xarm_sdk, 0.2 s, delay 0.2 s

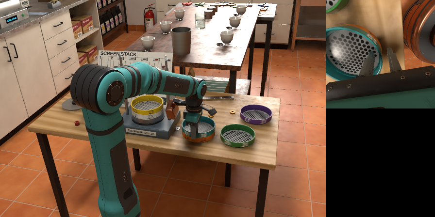R 535 68 51, 0 0 -100, -92 -40 0, 30. Base. Camera -422 -681 876, 62 61 -49, 67 -74 -6
arm.set_servo_cartesian([535.3, 67.9, 51.5, 179.9, 0.2, -66.4])
arm.set_gripper_position(234)
base.move(0.0, 0.0, 0.0)

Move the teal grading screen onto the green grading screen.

arm.set_servo_cartesian([535.3, 68.6, 52.9, 179.9, 0.2, -66.4])
arm.set_gripper_position(2)
base.move(0.0, -0.1, 0.0)
